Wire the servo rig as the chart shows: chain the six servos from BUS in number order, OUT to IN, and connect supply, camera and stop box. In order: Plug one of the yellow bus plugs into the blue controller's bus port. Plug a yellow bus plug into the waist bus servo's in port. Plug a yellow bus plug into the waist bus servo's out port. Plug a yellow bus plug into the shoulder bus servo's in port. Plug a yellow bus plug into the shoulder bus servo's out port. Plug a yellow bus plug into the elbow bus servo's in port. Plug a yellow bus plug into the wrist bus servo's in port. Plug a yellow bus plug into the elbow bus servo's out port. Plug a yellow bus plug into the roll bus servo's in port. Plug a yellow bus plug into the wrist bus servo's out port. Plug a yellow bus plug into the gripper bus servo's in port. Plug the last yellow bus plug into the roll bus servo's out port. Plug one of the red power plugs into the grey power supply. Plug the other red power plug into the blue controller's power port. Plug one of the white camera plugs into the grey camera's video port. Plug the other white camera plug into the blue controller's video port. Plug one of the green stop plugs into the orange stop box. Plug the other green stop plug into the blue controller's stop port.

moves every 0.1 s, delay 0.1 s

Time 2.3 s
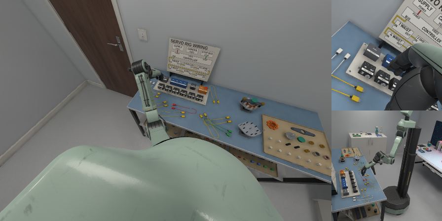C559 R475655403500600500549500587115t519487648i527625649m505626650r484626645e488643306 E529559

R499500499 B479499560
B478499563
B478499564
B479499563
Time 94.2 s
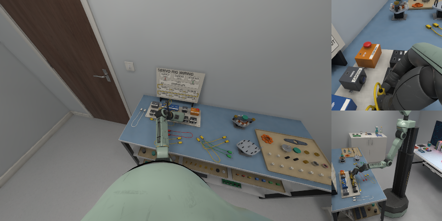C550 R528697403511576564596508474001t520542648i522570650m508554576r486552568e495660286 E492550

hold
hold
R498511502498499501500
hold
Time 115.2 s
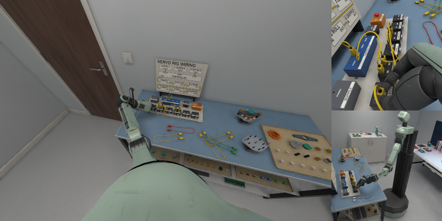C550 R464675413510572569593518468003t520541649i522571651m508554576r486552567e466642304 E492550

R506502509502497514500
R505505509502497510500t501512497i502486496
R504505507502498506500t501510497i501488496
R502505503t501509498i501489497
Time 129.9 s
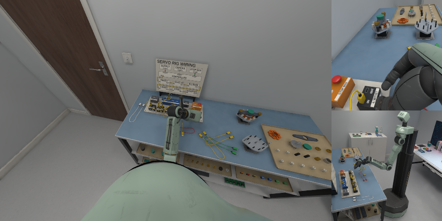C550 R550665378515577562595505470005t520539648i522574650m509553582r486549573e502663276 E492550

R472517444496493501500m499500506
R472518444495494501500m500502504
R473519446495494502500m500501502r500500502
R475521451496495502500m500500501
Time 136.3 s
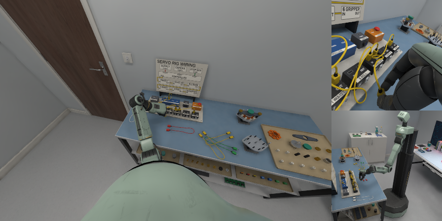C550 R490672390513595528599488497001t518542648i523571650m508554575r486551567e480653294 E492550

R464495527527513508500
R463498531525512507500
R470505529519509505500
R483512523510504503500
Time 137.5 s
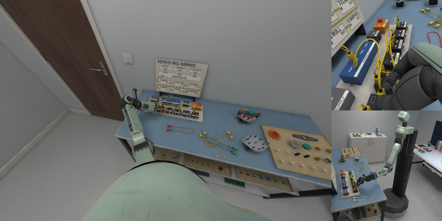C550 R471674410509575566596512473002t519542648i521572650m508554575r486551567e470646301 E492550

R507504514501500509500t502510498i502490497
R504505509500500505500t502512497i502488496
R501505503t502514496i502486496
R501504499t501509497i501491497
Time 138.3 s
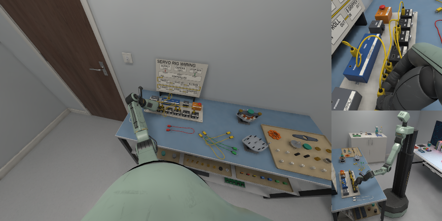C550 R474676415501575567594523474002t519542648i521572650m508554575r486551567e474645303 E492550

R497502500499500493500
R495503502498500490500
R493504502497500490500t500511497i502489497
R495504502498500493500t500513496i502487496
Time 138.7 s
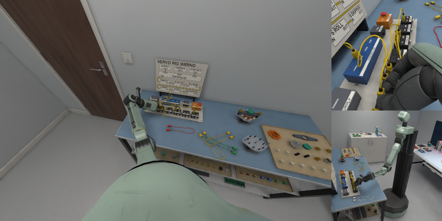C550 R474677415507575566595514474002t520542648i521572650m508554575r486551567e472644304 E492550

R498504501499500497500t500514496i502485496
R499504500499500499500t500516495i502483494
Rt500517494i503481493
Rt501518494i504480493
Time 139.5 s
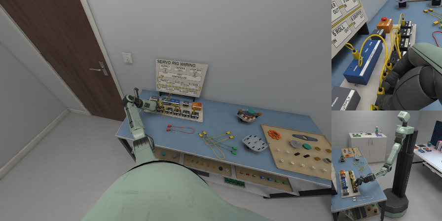C550 R473677415512576564596507473001t520543648i523571650m508554575r486551567e469642306 E492550

R497511504496500498500i505468485
R497513503
R496515502m500500499
R496513503t504530487
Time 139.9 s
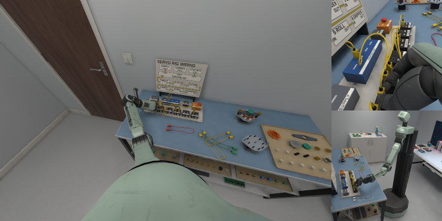C550 R472679417515577562596504472000t520544648i522571650m508554576r486551567e468640309 E492550

R497513503
hold
hold
R500507501499500500500t502521492i503477491
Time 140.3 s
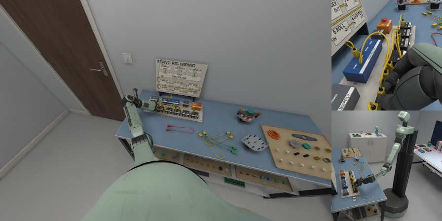C550 R472679417515577562596504472000t520544648i522572650m508554575r486551567e467640309 E492550

R502501499500500500500t501506498i501493498
R501500498t501500500i501500500
R500499498t501500500i500501500
R499496496i500501500
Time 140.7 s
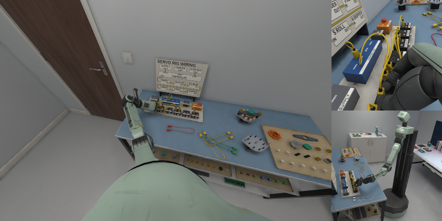C550 R472678415515577562596504472003t520542648i522573650m508554575r486551567e468641306 E492550

R499491493t500500499i500501500
R498482489t500499500i500502500
R497474486498499500500t500498500i500501500m500500502r500499502
R501473483490494501500t499497501m500500505r500499506
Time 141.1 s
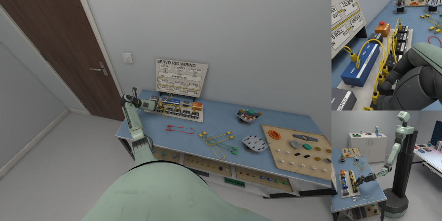C550 R472673411515577562596504473004t520541648i522574650m508554575r486551567e469643304 E492550

R506476480481489502500i499500500m500498509r500499506
R510478480478486503500m500499505r500499507
R513485478483483502500t500499500m500497506r500499506
R515494475488479502500m500498505r500498505
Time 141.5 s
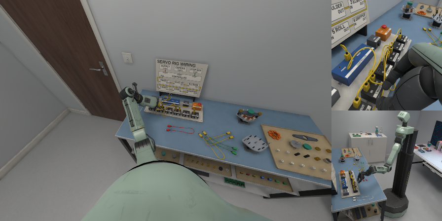C550 R474663402503591542599502489006t519538649i521575650m508553583r486550575e471644304 E492550

R517498474490477502500r500499503
R519498473491476501500m499501502
R523499470491473500500m499501502r500500501
R527500468491471500500
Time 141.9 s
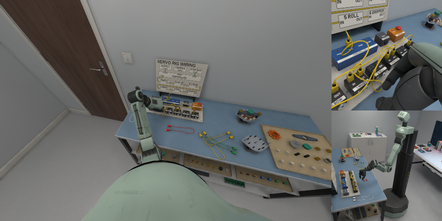C550 R481662389488596526597505525006t519538649i521575650m508551588r486548579e480653295 E492550

R531500468491470500500m500501502
R535500470492468500500
R538500472493467499500
R540500474495468499500
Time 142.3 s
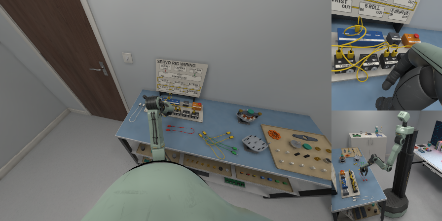C550 R495662374480598506574511566006t519538649i521575650m508552590r486548580e492660285 E492550

R541500476496468499500
R541500476498468498500
R540500476500468497500
R540500476502468496500
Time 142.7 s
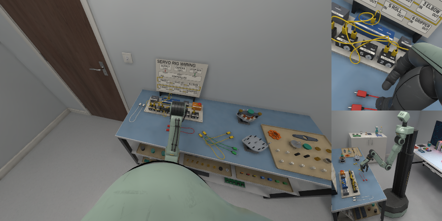C550 R513662363484598493534512593006t519538649i521575650m508552590r486548580e503662278 E492550

R540500475505468495500
R540500475507468494500
R540500475509469492500
R539501478510470491500
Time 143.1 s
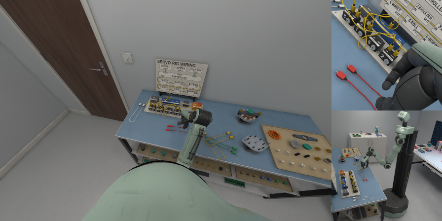C550 R532662352495600497485503599006t519538649i521575650m508552590r486548580e512663272 E492550

R538502480511471490500
R538504484511472489500
R537506490511473488500
R537507495512474488500
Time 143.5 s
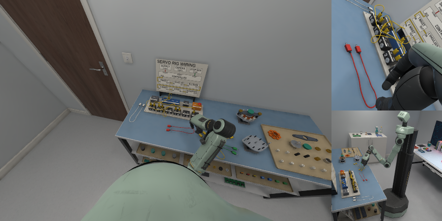C550 R547662345507599513448492585006t519538649i521575650m508552590r486548580e519664266 E492550

R537509498512474487500
R535511501512475487500
R533513504512475487500
R528515505512476488500
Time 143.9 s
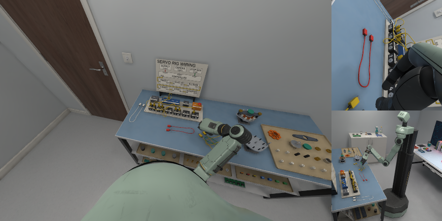C550 R566667345515590540415492552006t519538649i521575650m508552590r486548580e527662266 E492550

R519518506510478491500
R510516505507484494500
R505507502503493496500
hold
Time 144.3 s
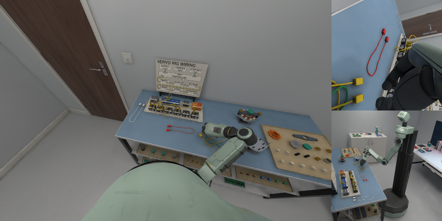C550 R573673348511582556403497525006t519538649i521575650m508552590r486548580e533659267 E492550

R499499500500500500500
R499500500500500500500
hold
R500506502499500500500t500497500i500503500
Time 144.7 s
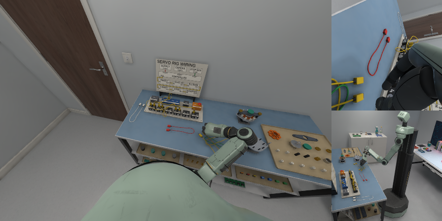C550 R573673348512582556403498524006t519538649i521575650m508552590r486548580e533659268 E492550

R501517507498499500500t500493500i499506499
R502527511497498500500
R502532512496498501500i499504500
R502530510497499501500
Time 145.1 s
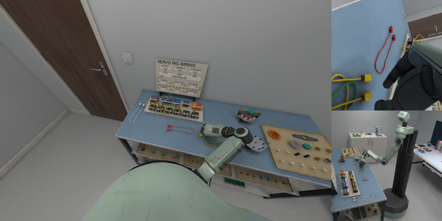C550 R573682351510584553403498522015t519532649i520580650m508552590r486548580e533659269 E492550

R501524506
R500516502
hold
R500501500
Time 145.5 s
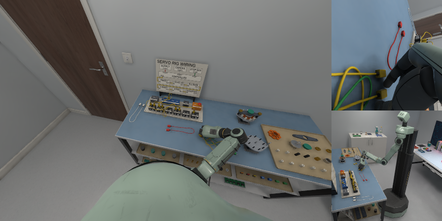C550 R574691354509585552402498522016t519531648i520581650m508552590r486548580e533658270 E492550

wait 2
Rt501503500i501496500
Rt501504500i501495500
Ri501494500
R500501500t501504500i501494500
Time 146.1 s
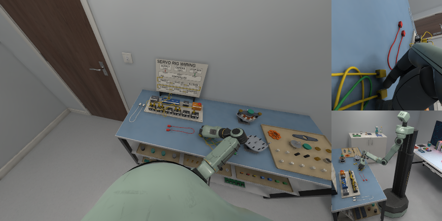C550 R574691354510585552402498522012t519534648i521579650m508552590r486548580e533658270 E492550

Ri500493499
Rt500503500i501493499
Rt500504500i501493499
Rt500501500i500498500m500500499
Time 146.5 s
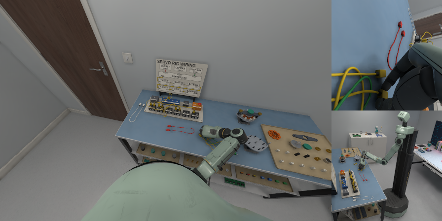C550 R574691354510585552402498522007t519537649i521573650m508552590r486548580e533658270 E492550

R499501500501504499500i500498499m500500497r500500498
R498501499504512498500t501503499i501496499r500500497
R496502498507521497500m500500497
R494502498509527495500i500498500m500500498r500501498
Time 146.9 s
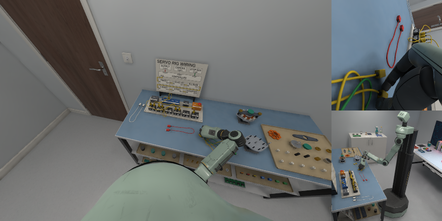C550 R573691354518583553406498534005t519537648i521571650m508552587r486548577e529660267 E492550

R493503499510530494500m500500498
R493503500510529494500
R494503500509527494500r500500499
R496503500507523494500
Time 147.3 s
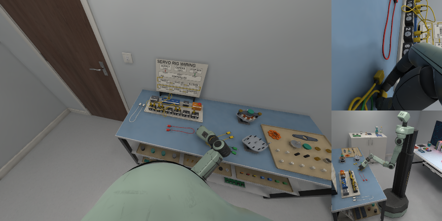C550 R572692353547573550429498570005t520538648i521571650m508553585r486549576e510668253 E492550

R497503500505517495500
R498502500503508497500
hold
hold
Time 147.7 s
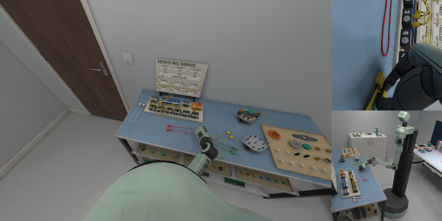C550 R572692353560567543444497583005t519538648i521571650m508553585r486549575e499669245 E492550

Rt501504499i501496499
Rt502510498i502490497m500500499r500500499
Rt502517495i503483494m500500496r500501497
Rt502520494i503480493
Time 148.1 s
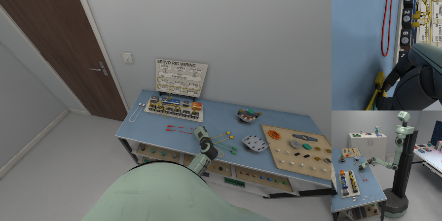C550 R572692353560567544444496583003t519539648i522571650m508553585r486549575e499669244 E492550

Ri503480492m500500496r500501497
Rm500500496r500501497
Rr500501497
R499498501500501501500m500500497r500501497
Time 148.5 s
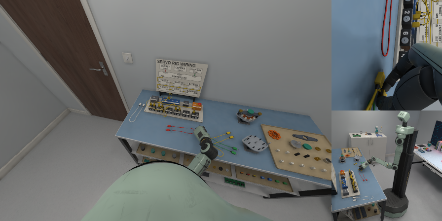C550 R572692353560567544444496583002t519540648i521570650m508553579r486551570e499669244 E492550

R496486501499502504500
R492474502498504507500t503516495i503484494m500501498r500501498
R483475503496508512500t502514496i502486495m500501498
R475482504494512517500t502512497i502488496
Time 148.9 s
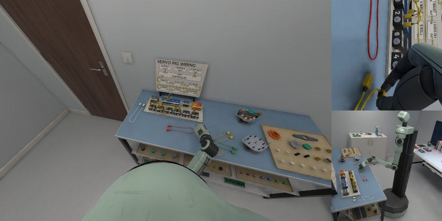C550 R569685353557573539449494586003t520540648i522570650m508554577r486552568e500669246 E492550

R473485504494513519500t502510497i502489496
R471488505494515519500t502513497i502487496
R468491505494517519500t502515496i503485495
R466493505494518518500t502517495i503483494
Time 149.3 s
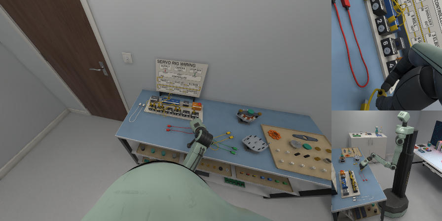C550 R555680354540589521471491595003t520540648i521570650m508554576r486552567e503668250 E492550

R466494505495520517500t502518494i503480493
R465493504496522517500i503480492
R464493503496523516500
R464490500497525515500t502518494
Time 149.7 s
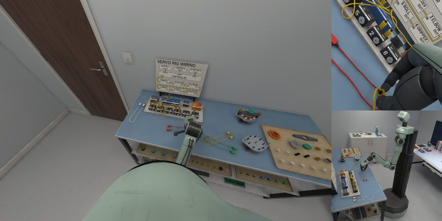C550 R539677355519598504505495600002t520540648i522570650m508554575r486552567e503668255 E492550

R465487496498527514500
R467485496500528513500
R470483504501530511500
R474482513502531510500t502519493i503479492
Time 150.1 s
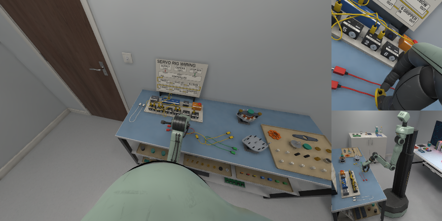C550 R523671354500600499546501589002t520540648i523570650m508554575r486552567e501667259 E492550

R479488525505531509500
R484495535507532508500
R487498539509532507500
R490500539512531505500
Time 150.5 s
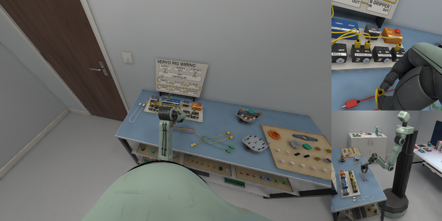C550 R514667367489599511582503557002t520541648i524570651m508554575r486552567e498665271 E492550

R491501539514531504500
R493501537515529504500
R496501536517527503500
R498502534518526502500
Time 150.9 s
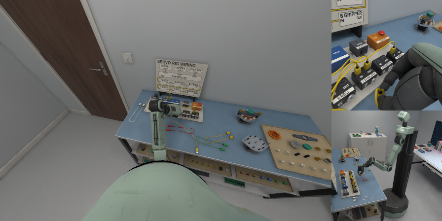C550 R511667385493593536599502515002t519541648i524570651m508554575r486552567e493661282 E492550

R497504532519525502500
R496507530519523502500
R495510526518519501500
R493515519514514501500
